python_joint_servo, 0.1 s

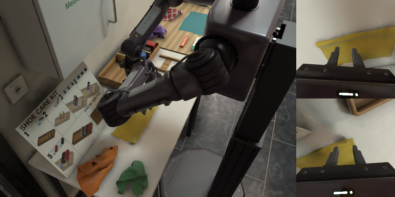R joints 85 2 -129 75 -51 8 3, 445 -11 820, -7 0 -100, -27 -96 2, 37. L joints 56 27 -96 103 -70 -44 146, 348 51 822, 16 -1 -99, 25 97 3, 33. Torso joints 822. Base. Camera -33 747 1781, 32 -59 -74, -88 -48 0
right.servo_j([1.481, 0.026, -2.252, 1.312, -0.897, 0.140, 0.045])
right.gripper.move(0.037)
left.servo_j([0.971, 0.464, -1.681, 1.803, -1.228, -0.760, 2.554])
left.gripper.move(0.033)
torso.move(0.822)
base.move(0.000, 0.000, 0.000)

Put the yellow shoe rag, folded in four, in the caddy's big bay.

right.servo_j([1.484, 0.011, -2.267, 1.297, -0.894, 0.179, -0.081])
right.gripper.move(0.032)
left.servo_j([0.942, 0.365, -1.653, 1.737, -1.299, -0.780, 2.741])
